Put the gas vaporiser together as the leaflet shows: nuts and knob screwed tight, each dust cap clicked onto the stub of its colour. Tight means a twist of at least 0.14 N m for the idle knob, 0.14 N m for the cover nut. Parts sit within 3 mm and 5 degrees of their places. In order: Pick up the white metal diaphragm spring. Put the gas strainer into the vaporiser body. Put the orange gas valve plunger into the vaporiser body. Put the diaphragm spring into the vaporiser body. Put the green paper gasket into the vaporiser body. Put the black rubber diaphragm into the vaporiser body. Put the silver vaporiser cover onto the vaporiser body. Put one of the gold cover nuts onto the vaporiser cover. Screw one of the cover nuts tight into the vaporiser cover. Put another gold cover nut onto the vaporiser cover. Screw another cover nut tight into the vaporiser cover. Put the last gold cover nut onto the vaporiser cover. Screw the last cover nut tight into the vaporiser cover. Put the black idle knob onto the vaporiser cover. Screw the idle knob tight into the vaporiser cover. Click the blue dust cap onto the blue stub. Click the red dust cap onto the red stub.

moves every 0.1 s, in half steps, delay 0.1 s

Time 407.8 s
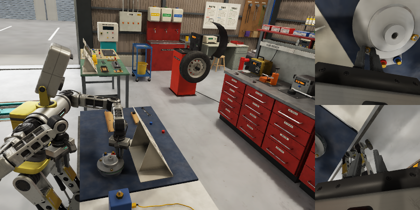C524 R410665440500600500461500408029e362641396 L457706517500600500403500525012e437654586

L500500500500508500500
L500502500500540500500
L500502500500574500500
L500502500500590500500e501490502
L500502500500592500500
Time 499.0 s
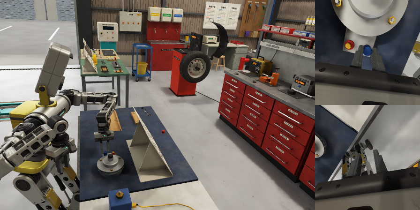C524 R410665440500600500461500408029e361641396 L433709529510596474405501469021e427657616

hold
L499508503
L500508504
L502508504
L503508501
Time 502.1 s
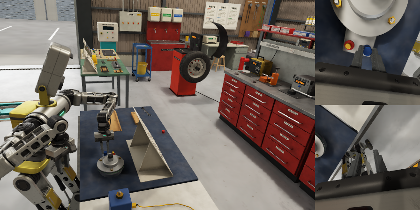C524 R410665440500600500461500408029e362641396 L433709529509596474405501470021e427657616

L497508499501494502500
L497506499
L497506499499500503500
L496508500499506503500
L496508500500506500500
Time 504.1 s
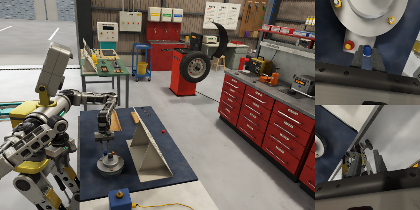C524 R410665440500600500461500408029e362641396 L434709529509596474405501470021e427657616

L497508499501494502500
L496508500501500502500
L495508503501506502500
L496508502501506502500
L499508503
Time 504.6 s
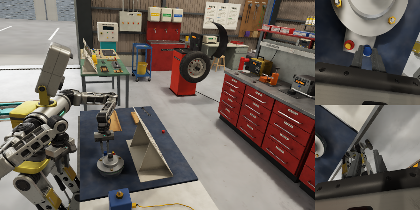C524 R410665440500600500461500408029e362641396 L433709529510596473405501470021e427657616

L499508503501494502500
L500508504501492502500
L502508504501498502500
L503508501501504502500
L503508501503506501500
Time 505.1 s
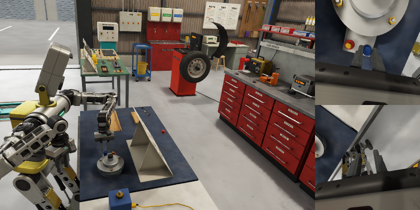C524 R409665440500600500461500408029e361641396 L434709529509596473405500468021e427657617

L504506500
L504508498500496500500
L504508498500492500500
L501506497
L500506496500502500500
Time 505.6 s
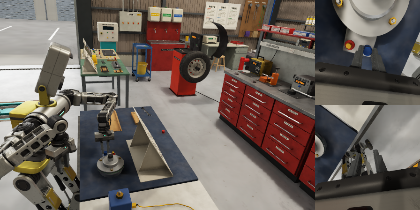C524 R409665440500600500461500408029e362641396 L434709529509596474406500467021e427657616

L502506495500508500500
L499506494
L497506495500498500500
L497506495500492500500
L496506496
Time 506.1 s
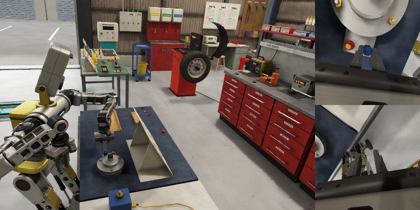C524 R410665440500600500461500408029e362641396 L434709529509596475405501468021e428657615

L494506496498502501500
L494506496498508501500
L492508497
L492508497499500503500
L493506499499496503500
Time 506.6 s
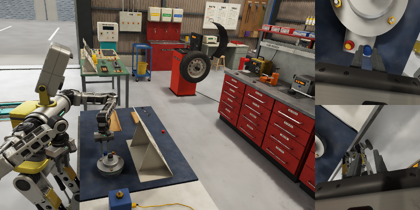C524 R410665440500600500461500408029e362641396 L433709529510596474405502469021e427657616

L492508502499496503500
L492508502499500503500
L493508504500506504500
L495508503502508504500
L496508504502502504500
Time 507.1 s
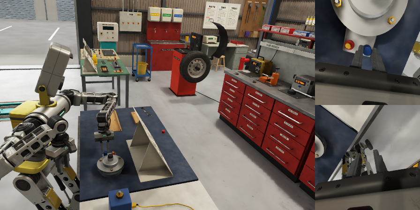C524 R410665440500600500461500408029e362641396 L433709529510596473405501470021e427658617

L496508504502494504500
L497508504502492504500
L499508503503498501500
L499508503503504501500
L499508503501508502500
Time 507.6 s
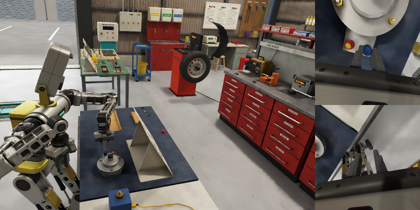C524 R409665440500600500461500408029e362641396 L433709529510596473405501468021e427658617

L500508500501504502500
L500508500503496501500
L500508500503492501500
hold
L500506500501502502500
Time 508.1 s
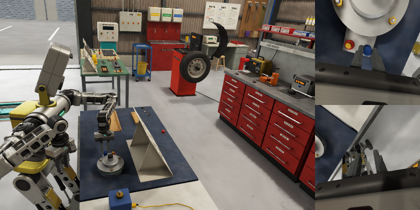C524 R409665440500600500461500408029e362641396 L434709529510596474406501467021e427658616

L500506500501506502500
L498508501500506500500
L500508500500500500500
L500506500501494502500
L498506501501494502500
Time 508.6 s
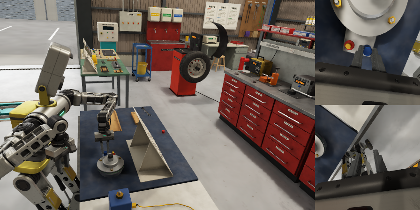C524 R409665440500600500461500408029e362641396 L434709529509596473405500469021e427658616

L498508501500500500500
L500508500500506500500
L498506501
hold
L501508502503494501500
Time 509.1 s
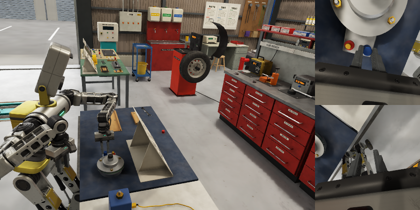C524 R410665440500600500461500408029e362641396 L433709529509596473405500470021e427658616

hold
hold
L500506500500504500500
L500506500500506500500
L503508501
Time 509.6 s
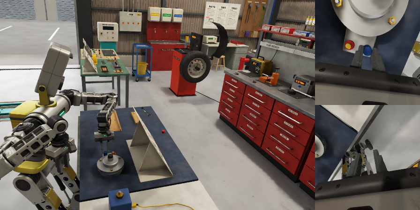C524 R409665440500600500461500408029e362641396 L434709529509596473405501469021e427658616

L502506499501496502500
L500506500501492502500
L499508498500496500500
L499508498500504500500
L497506499500508500500
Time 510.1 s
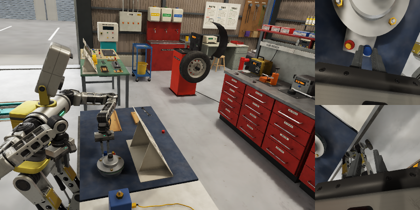C524 R409665440500600500461500408029e362641396 L434709529510596474405501467021e427658616

hold
L497506499501498502500
L496506500501492502500
L496508502
L496506502501502502500
